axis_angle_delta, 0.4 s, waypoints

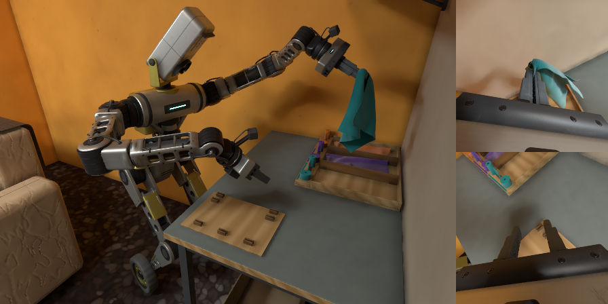R 547 -24 898, 21 71 -67, 96 -28 0, 42. L 637 328 1155, 84 26 -47, -10 -78 -62, 2. Base. Camera 992 -586 1321, -65 63 -44, 70 72 -1

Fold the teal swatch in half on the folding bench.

right position: 0.0 0.0 0.0
left position: 0.0 0.0 0.0; rotation: 0.86 -0.30 -0.41 0.1; gripper: 0.0
base: 0.0 0.0 0.0
